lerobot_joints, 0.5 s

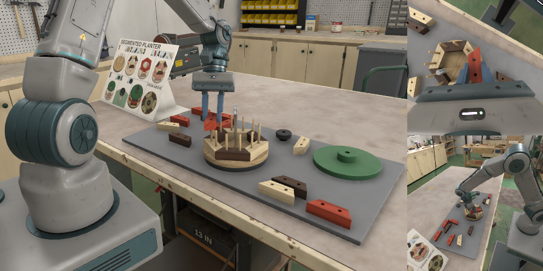R joints -32 29 -24 107 0 67 -30, 464 60 125, -31 -24 -92, -63 78 1, 27. Torso joints 598. Base. Camera -54 -531 426, 58 70 -41, 76 -65 -4
{"j1.pos": -31.9, "j2.pos": 29.5, "j3.pos": -23.5, "j4.pos": 106.6, "j5.pos": 0.4, "j6.pos": 66.6, "j7.pos": -30.3, "grip.pos": 24, "t1.pos": 598.3, "forward.pos": 0.0, "left.pos": 0.0, "turn_left.pos": 0.0}

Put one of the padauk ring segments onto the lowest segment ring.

{"j1.pos": -30.9, "j2.pos": 33.4, "j3.pos": -22.3, "j4.pos": 108.0, "j5.pos": 1.6, "j6.pos": 61.3, "j7.pos": -30.3, "grip.pos": 16, "t1.pos": 598.4, "forward.pos": 0.0, "left.pos": 0.0, "turn_left.pos": 0.0}
